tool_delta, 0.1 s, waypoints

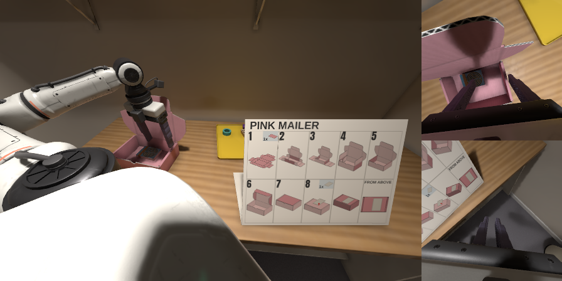R 391 305 -2, 26 92 28, 58 9 -81, 20. L -203 341 439, 6 99 12, 92 -1 -39, 96. Base. Head 54 38. Camera 1264, 0 61 79, 100 0 0

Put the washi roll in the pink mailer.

R501499500500500501500 L503556500497494510500 E497500
